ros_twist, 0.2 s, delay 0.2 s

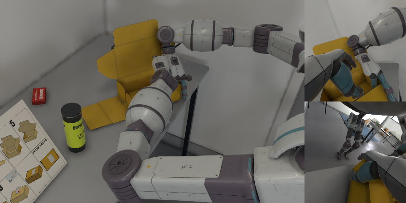R 658 -420 846, 3 -2 -100, -72 69 -4, 19, tips 33 65 146, 32 154 141, 6 55 143. L 688 -343 957, 15 -54 -83, -65 58 -50, 76, tips 21 -8 153, 30 -104 154, 6 -105 154. Base. Camera 204 752 1810, 33 -69 -65, -88 -47 4

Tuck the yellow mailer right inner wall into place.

right_twist: {linear: {x: 0.000, y: 0.000, z: 0.000}, angular: {x: 0.00, y: 0.00, z: 0.00}}
right_gripper: {position: 0.006}
right_thumb: {thumb_x: 0.000, thumb_y: 0.000, thumb_z: 0.000}
right_index: {index_x: 0.015, index_y: 0.019, index_z: -0.010}
right_middle: {middle_x: 0.000, middle_y: 0.000, middle_z: 0.000}
left_twist: {linear: {x: 0.000, y: 0.000, z: 0.000}, angular: {x: 0.00, y: 0.00, z: 0.00}}
left_gripper: {position: 0.074}
left_thumb: {thumb_x: 0.000, thumb_y: 0.000, thumb_z: 0.000}
left_index: {index_x: 0.000, index_y: 0.000, index_z: 0.000}
left_middle: {middle_x: 0.000, middle_y: 0.000, middle_z: 0.000}
cmd_vel: {linear: {x: 0.000, y: 0.000}, angular: {z: 0.00}}
